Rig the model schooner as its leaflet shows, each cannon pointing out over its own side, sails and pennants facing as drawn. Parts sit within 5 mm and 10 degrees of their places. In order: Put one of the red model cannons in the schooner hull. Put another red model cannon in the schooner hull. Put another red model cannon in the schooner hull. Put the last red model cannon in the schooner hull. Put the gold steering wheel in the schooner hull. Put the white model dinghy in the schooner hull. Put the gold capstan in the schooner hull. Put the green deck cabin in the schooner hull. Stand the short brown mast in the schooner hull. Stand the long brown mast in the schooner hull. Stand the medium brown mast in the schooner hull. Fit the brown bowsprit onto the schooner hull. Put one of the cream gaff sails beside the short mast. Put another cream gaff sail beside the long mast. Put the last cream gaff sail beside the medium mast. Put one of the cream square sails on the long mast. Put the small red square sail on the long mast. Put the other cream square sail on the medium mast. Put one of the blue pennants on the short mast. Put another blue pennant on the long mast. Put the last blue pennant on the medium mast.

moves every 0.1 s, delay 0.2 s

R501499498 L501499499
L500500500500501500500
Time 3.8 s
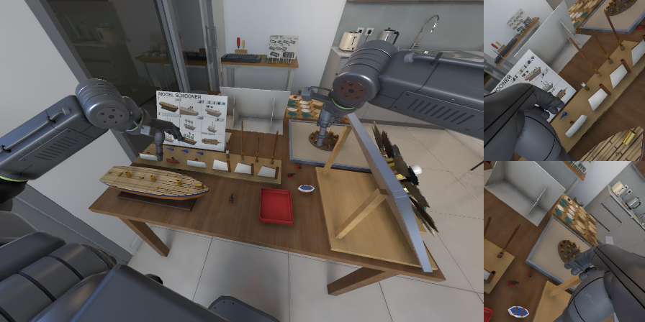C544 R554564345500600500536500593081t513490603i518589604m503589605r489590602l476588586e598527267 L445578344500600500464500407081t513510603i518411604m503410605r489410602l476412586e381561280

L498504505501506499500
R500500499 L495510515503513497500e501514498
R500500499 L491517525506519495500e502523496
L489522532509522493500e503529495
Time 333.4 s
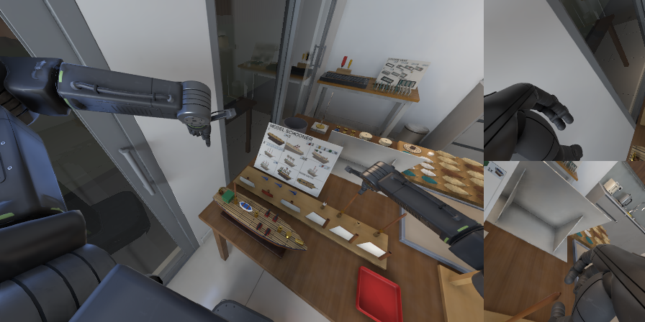C544 R622635346506600504582493557015t514520591i514558592m505537562r492534555l482533550e609578256 L471579356504600507537505407026t512479604i519441606m506441605r492466555l482467550e407521304

hold
hold
R500499499
hold
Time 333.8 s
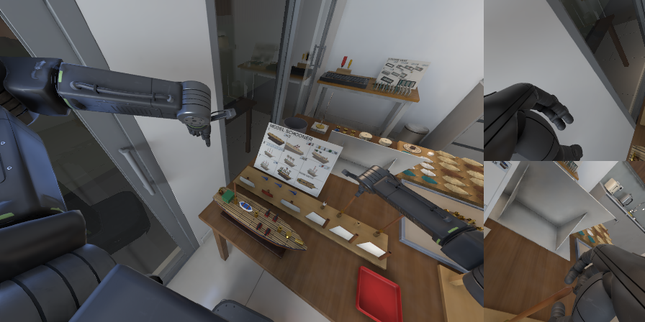C544 R622639347506600504582493557015t514520591i514558592m505537562r492534555l482533550e608579257 L471579356504600507537505407026t512479604i519441606m506441605r492466555l482467550e407521304

Rt501505500i501495500
hold
Ri500495500
Ri500495500
Rt500502499i500495500
Ri501495500
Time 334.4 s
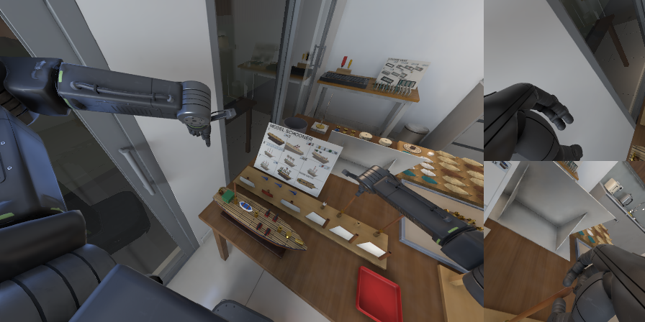C544 R622639347506600504582493557008t515525591i515553592m505537562r492534555l482533550e608579257 L471579356504600507537505407026t512479604i519441606m506441605r492466555l482467550e407521304

Rt500503500i501495500
Rt500503500i501495500
Rt500503500i500495500
Rt500500499i500499499
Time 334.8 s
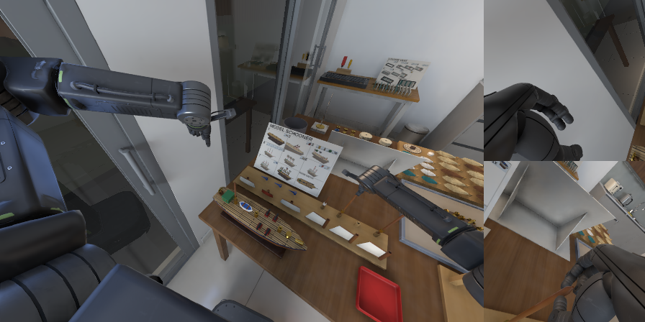C544 R622639347506600504582493556003t515527590i516548592m505537562r492534555l482533550e608579257 L471579356504600507537505407026t512479604i519441606m506441605r492466555l482467550e407521304

Rt500502499i500497498m500500499r500500499l501500499
Rt501504498i501497497m500500497r500500497l501500498
Rt501505498i501496498
Ri501496498m500500497l500500498
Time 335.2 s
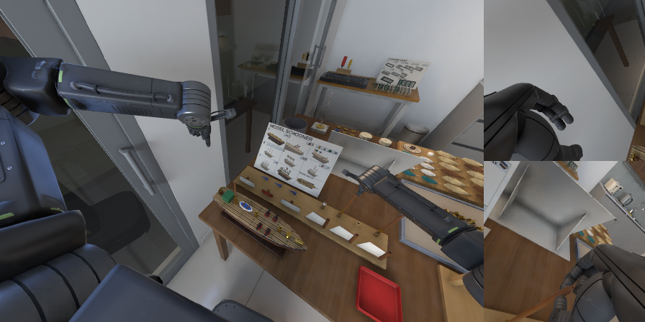C544 R622639347506600504582493556001t515528590i516545592m505537562r492534555l482533550e608579257 L471579356504600507537505407026t512479604i519441606m506441605r492466555l482467550e407521304

Rm500500497r500500498l500500498
Rr500500498
Rm500500497r500500498l500500498
hold
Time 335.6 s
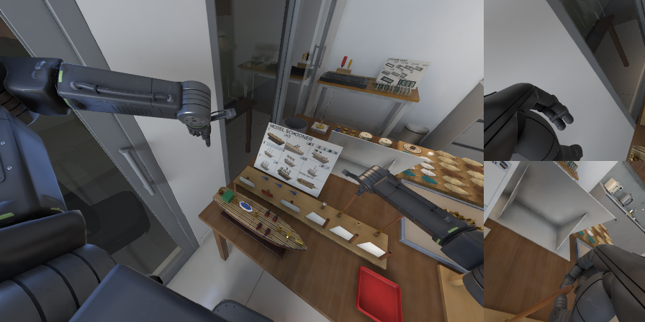C544 R622639347506600504582493556000t515528590i516545591m506537558r492534552l482533547e608579257 L471579356504600507537505407026t512479604i519441606m506441605r492466555l482467550e407521304

R500498499r500501498l500501498
R500489499e502493501
R499480499e504489500
R499474498e506486498
R497472497500499500500m500501499r499501499l500501499
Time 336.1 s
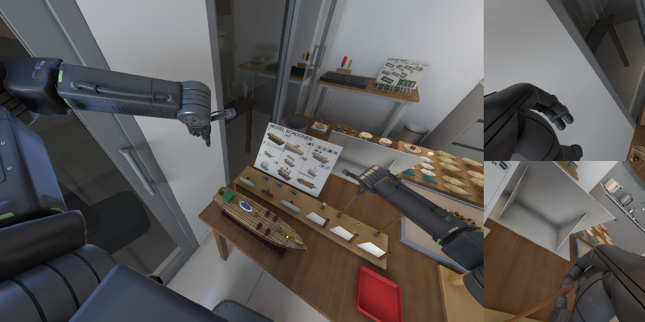C544 R622638347506600504582493556000t515529590i516545591m506537555r492534549l482534545e608579257 L471579356504600507537505407026t512479604i519441606m506441605r492466555l482467550e407521304

R488473496500496500500
R476475497500492500500
R461476495500487500500
R450476494500483501500
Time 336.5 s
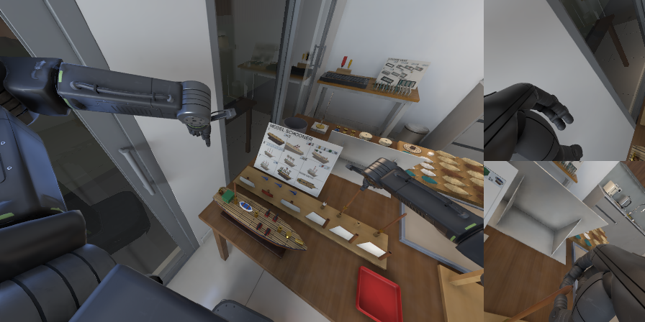C544 R620629346506600505581492558000t515529590i516545591m506538554r491535548l482535544e611574255 L471579356504600507537505407026t512479604i519441606m506441605r492466555l482467550e407521304

R443476492500480501500
R439477491499479501500e502492500
R437478492499478500500e501486504
R435478492500478500500e499477510
